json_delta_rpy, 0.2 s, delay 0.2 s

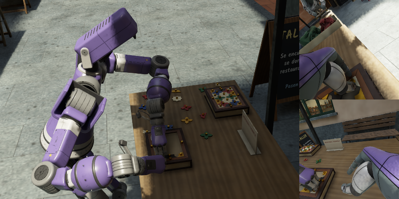R 336 -346 212, -5 71 -70, 100 6 0, 15, tips 15 26 124, 15 68 125, 6 44 74, -10 40 66. L 330 -128 70, 0 0 -100, -13 99 0, 8, tips 15 -31 125, 15 -63 126, 6 -44 72, -10 -40 66. Base. Camera 438 -1413 1135, -8 85 -51, 100 4 -9

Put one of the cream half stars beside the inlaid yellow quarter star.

{"left": {"position": {"x": 0.2, "y": 0.0, "z": 6.3}, "middle": {"middle_x": 0.1, "middle_y": 0.2, "middle_z": 1.0}}}
